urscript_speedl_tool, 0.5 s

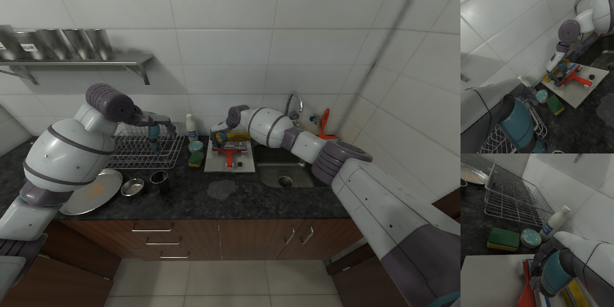R -62 569 708, 0 100 0, -81 0 58, 19, tips 21 39 153, 33 78 154, 9 78 154. L -273 400 507, 0 100 0, -26 0 -97, 86, tips 21 -5 153, 30 -111 155, 6 -112 154. Base. Head 0 42. Camera 644, 0 67 74, 100 0 0

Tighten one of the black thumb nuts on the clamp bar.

speedl(in_tool([0.002, 0.000, 0.003, 0.00, 0.00, 1.29]), a=5) # right
rq_move(248) # right
set_thumb([0.000, 0.009, -0.002]) # right
set_index([-0.001, -0.004, 0.000]) # right
set_middle([-0.002, -0.003, 0.000]) # right
speedl(in_tool([0.000, 0.000, 0.000, 0.00, 0.00, 0.00]), a=5) # left
rq_move(70) # left
set_thumb([0.000, 0.000, 0.000]) # left
set_index([0.000, 0.000, 0.000]) # left
set_middle([0.000, 0.000, 0.000]) # left
set_base([0.000, 0.000, 0.000])
set_head([0.00, 0.00])
